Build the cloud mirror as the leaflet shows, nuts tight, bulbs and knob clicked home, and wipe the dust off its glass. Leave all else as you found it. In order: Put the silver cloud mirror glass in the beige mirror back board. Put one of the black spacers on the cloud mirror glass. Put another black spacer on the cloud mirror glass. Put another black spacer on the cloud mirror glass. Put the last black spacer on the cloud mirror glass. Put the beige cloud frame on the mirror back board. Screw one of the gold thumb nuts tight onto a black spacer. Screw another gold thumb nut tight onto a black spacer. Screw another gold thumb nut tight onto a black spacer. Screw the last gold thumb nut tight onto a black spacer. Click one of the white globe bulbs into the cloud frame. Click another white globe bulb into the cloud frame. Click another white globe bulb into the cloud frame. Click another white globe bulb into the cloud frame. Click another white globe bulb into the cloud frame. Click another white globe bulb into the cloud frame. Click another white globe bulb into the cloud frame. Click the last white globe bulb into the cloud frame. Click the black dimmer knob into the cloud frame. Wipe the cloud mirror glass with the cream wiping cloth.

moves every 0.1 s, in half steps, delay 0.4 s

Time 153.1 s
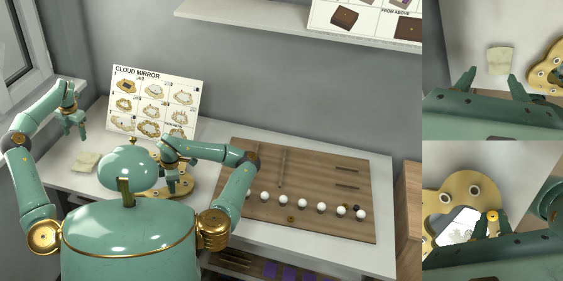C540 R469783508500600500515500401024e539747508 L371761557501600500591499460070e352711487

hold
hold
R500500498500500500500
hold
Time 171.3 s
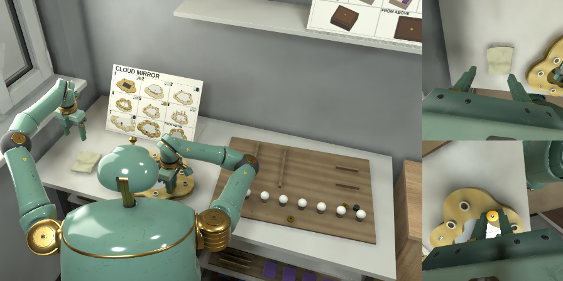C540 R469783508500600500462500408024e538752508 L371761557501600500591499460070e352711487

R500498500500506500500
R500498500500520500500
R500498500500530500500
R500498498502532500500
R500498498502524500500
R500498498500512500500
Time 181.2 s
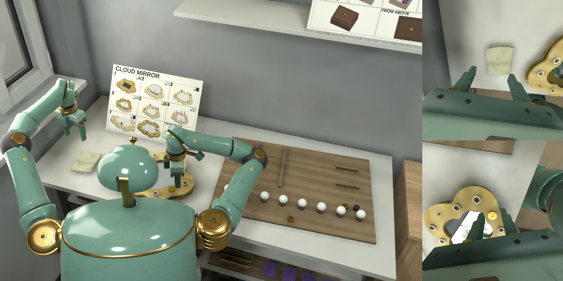C540 R476772507500600500514500401036e544740504 L371761557501600500591499460070e352711487

R530500494500464500500
R530500496500464500500
R530500496500464498500
R530500494500464498500
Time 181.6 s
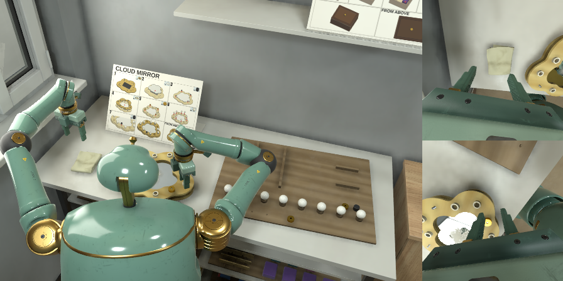C540 R483772506500600500541500409036e551739500 L371761557501600500591499460070e352711487

R530500494500464500500
R530498494500464500500
R530498494500464500500
R530500494500464500500
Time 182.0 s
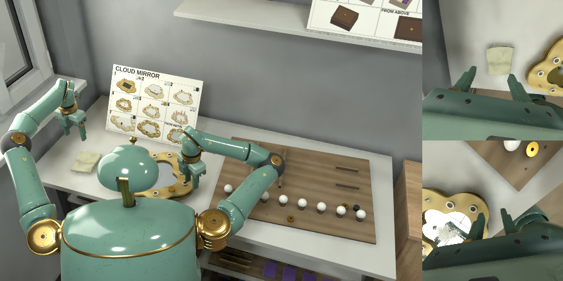C540 R489773505500600500564500423036e558738495 L371761557501600500591499460070e352711487

R528500494500464500500
R528500494500464500500
R530500494500464500500
R530500494500464500500
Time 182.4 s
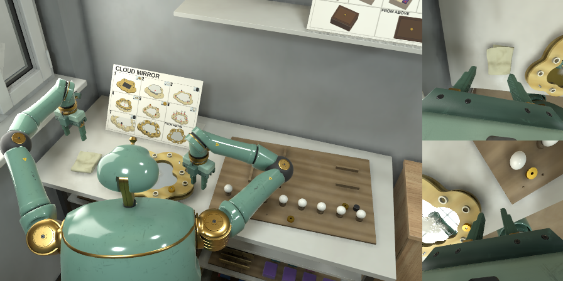C540 R496773504500600500583500444036e564737489 L371761557501600500591499460070e352711487

R530500494500464500500
R530502494500464498500
R530500494500464498500
R530498494500464500500
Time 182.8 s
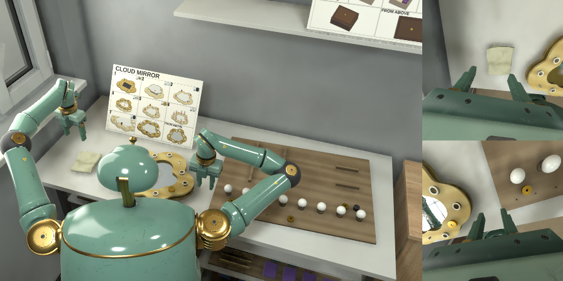C540 R502773503500600500595500469036e569737483 L371761557501600500591499460070e352711487

R530500494500464500504
R530500494500464500500
R530500494500464500497
R530500494500464500500
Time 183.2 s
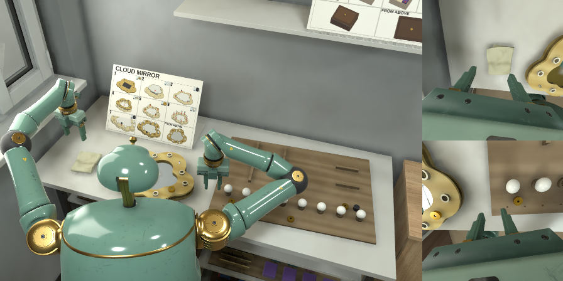C540 R509773502500600500600500500036e574737474 L371761557501600500591499460070e352711487

R530500494500464500500
R530498494500464500500
R530500496500464500500
R530500496500464500500
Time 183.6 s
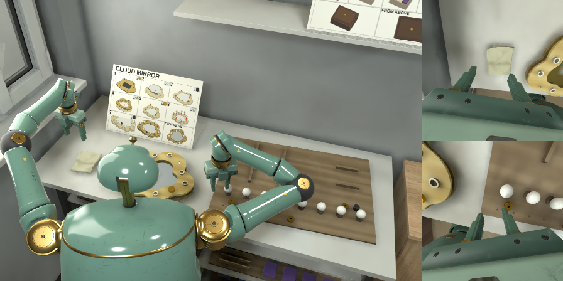C540 R515774501500600500597500525040e577738469 L371761557501600500591499460070e352711487

R524510496500470500500
R516530497502480498500
R510544497502488498500
R504544498
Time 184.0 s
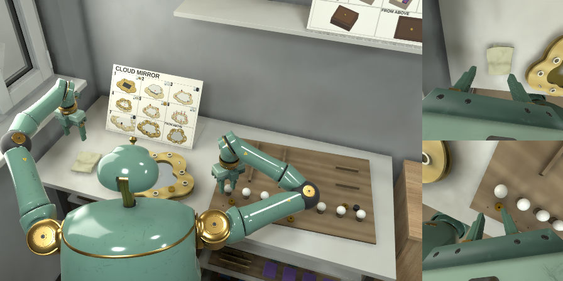C540 R521774500500600499587500550037e580739463 L371761557501600500591499460070e352711487

R502538498
R500530498500500500500
R500524498
R500518500
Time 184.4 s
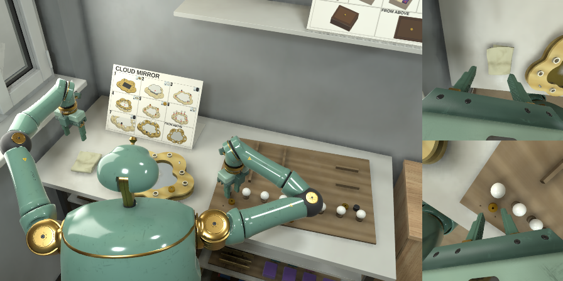C540 R525780499500600500577500564037e582742458 L371761557501600500592499460070e352711487

R500514500
R500508498
R500504498
hold
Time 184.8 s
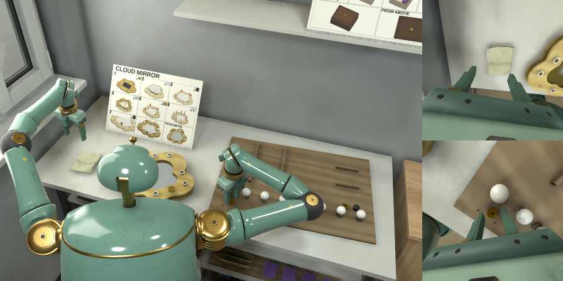C540 R526787499501600500576500565037e583744457 L371761557501600500591499460070e352711487

hold
hold
R500498498500500500494
R500500498
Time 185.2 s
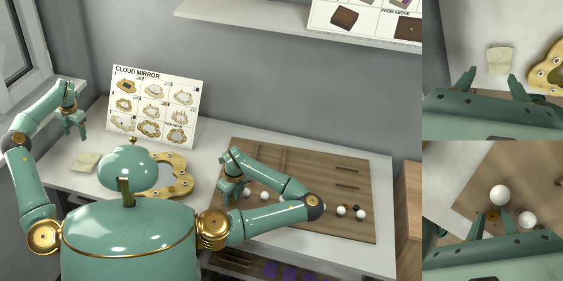C540 R526789499501600500576500565037e583745456 L371761557501600500591499460070e352711487

hold
hold
R500498498500500500470
hold
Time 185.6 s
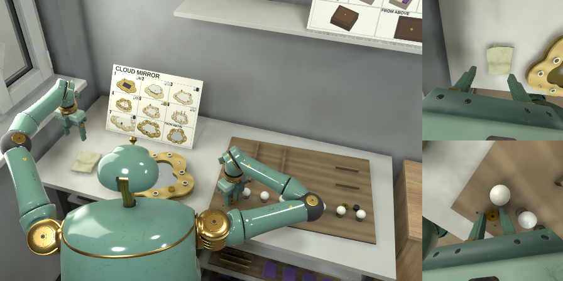C540 R526789499500600500576500565031e583745456 L371761557501600500591499460070e352711487

hold
hold
hold
hold
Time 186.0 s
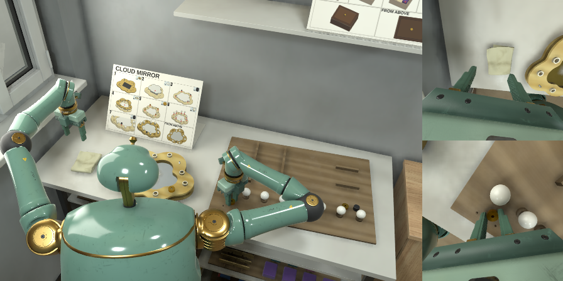C540 R526790499500600500576500565025e583745456 L371761557501600500591499460070e352711487

R500494500
R500488500
R500480498
R500472498
R500458500500496500500
R498448500500490500500
R488444505500482500500
R479450511500476500500
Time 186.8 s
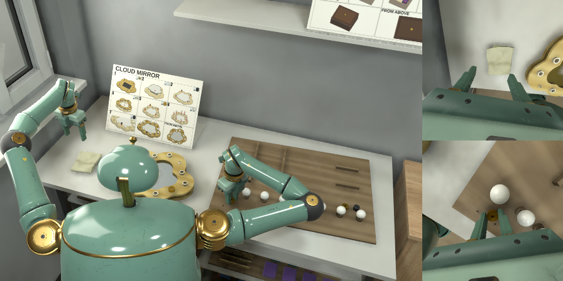C540 R526787499500600500576500565025e583744456 L371761557501600500591499460070e352711487

R463470521500470500500e481470547
R454490527500466500500
R450496532500464500500
R450498532500462500500
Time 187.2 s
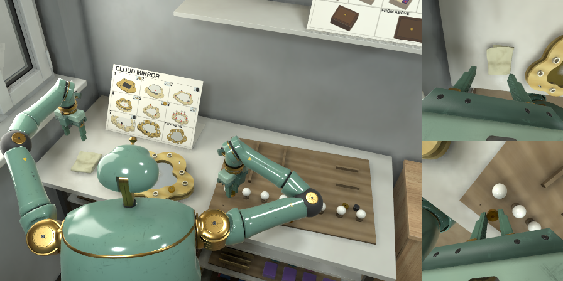C540 R525777500500600500571500570025e582742459 L371761557501600500591499460070e352711487

R450500532500462502500
R450500530500464502500
R450500530500464502500
R450498530502462500500
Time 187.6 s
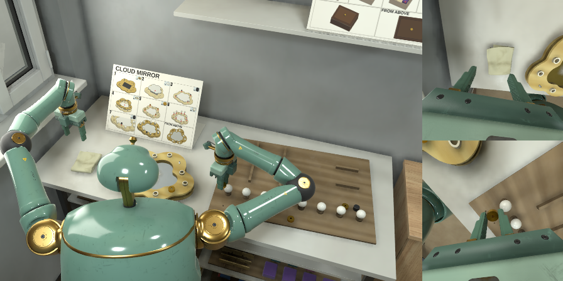C540 R515773505501600500552500586025e576736471 L371761557501600500592499460070e352711487

R450498530502462500500
R450498532500464502500
R450500532500464502500
R450500532502464500500
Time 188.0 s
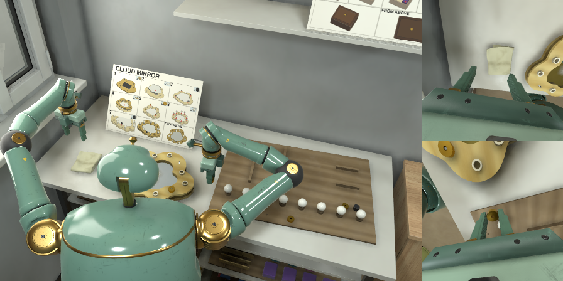C540 R504773513500600499525501597025e568733483 L371761557501600500591499460070e352711487

R450500532502464500500
R450498530500462502500
R450498530500462502500
R448498530502464500500
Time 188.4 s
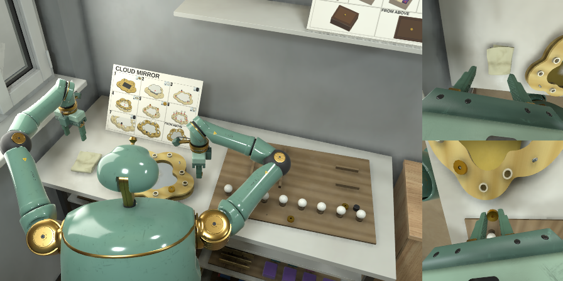C540 R493773520500600499497501600025e559730492 L371761557501600500591499460070e352711487

R450500530502464500500
R452500529500464502500
R452498531500464502500
R450498532502462500500
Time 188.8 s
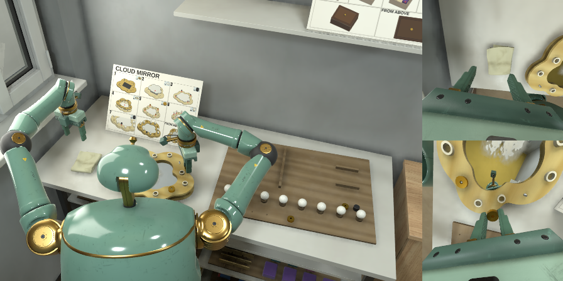C540 R481773528501600499465501594025e545727501 L371761557501600500591499460070e352711487

R450498530502462500500
R450498530502464502500
R450500532500464502500
R452500531500464500500
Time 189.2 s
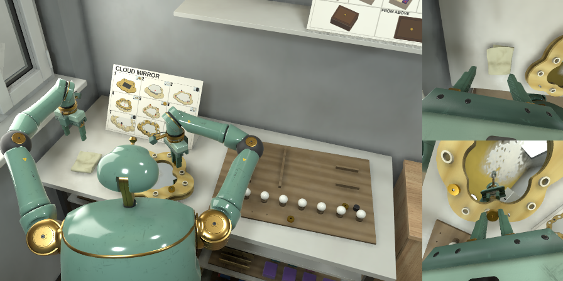C540 R471773534500600499444501583025e537726505 L371761557501600500591499460070e352711487

R450498532502464500500
R450498532502464500500
R452498531502462502500
R452498529502462502500
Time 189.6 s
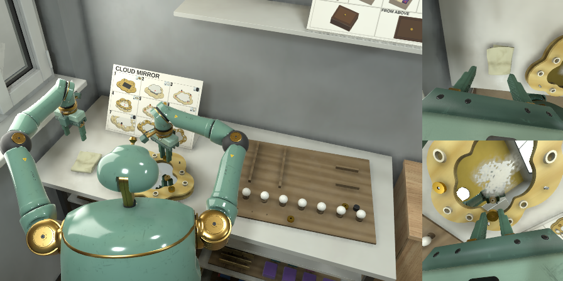C540 R460774541500600499423501563025e524725508 L371761557501600500591499460070e352711487

R450500530500464500500
R450500530500464500500
R452498529502466500500
R458498527502470500500
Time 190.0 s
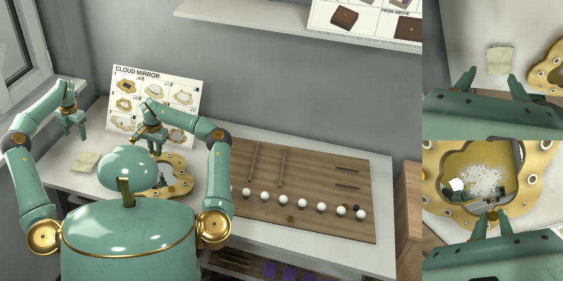C540 R449774548500600499408501539025e510724510 L371761557501600500591499460070e352711487

R467498520502476500500
R477498514502484502500
R488496507500492502500
R498498500500498500500
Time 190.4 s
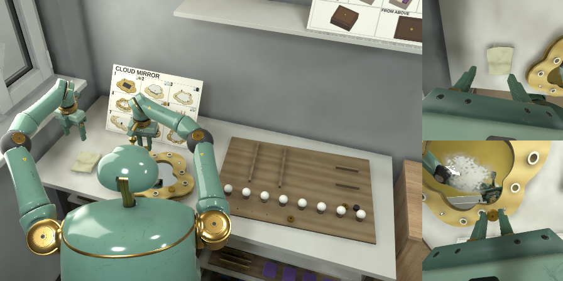C540 R439774555501600499401501513025e494725509 L371761557501600500592499460070e352711487

hold
hold
hold
R502504498
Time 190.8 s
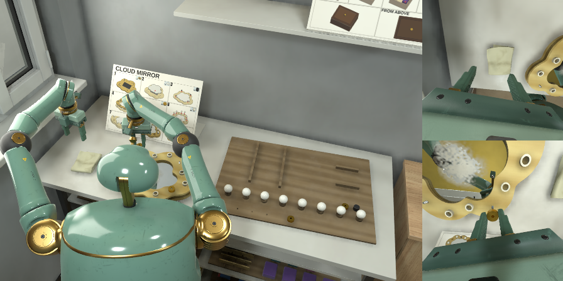C540 R433773558500600499400500499025e483727507 L371761557501600500591499460070e352711487

R502512496
R502518498
R500520498
R500518498
R500514498
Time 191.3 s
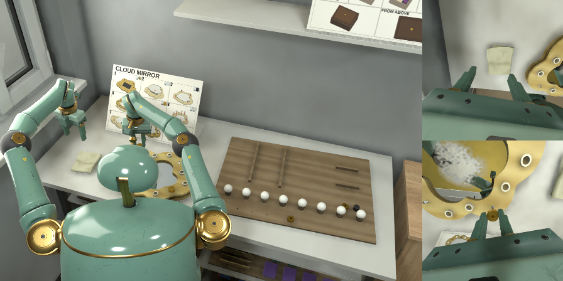C540 R433774558500600500400500499025e484727507 L371761557501600500591499460070e352711487

R500512498
R500512498
R500510500
R502508500
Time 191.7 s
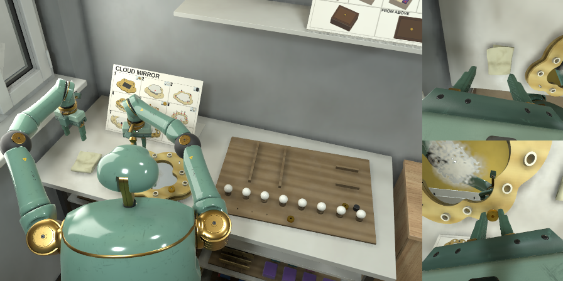C540 R433779558500600500400500499025e486729509 L371761557501600500591499460070e352711487

R502506498
R500504498
hold
hold
